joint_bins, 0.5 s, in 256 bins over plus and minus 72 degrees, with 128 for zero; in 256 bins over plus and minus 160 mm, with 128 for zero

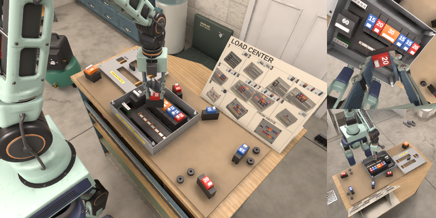R joints 7 21 16 117 -9 43 -32, 444 45 180, -1 -1 -100, 72 -69 0, 37. Torso joints 426. Base. Camera 80 -432 774, 43 50 -75, 75 -66 -1

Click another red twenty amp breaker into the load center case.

129 131 147 136 115 122 85 47 128 128 128 128
